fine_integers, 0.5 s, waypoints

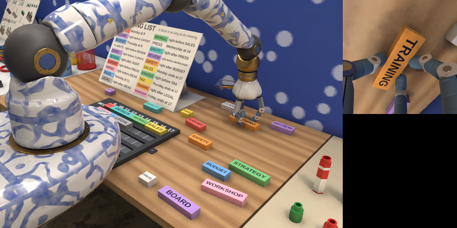R 684 -107 24, 12 -1 -99, 99 -8 12, 33, tips 0 -29 147, 18 13 147, -18 13 148. Base. Camera -199 -583 514, 66 61 -44, 68 -73 1
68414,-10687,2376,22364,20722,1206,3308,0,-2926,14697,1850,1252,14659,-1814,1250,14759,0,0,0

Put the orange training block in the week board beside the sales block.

67742,-10279,5841,22367,20728,1214,1820,0,-1942,14380,1647,558,14503,-1684,572,14609,2,-1,0
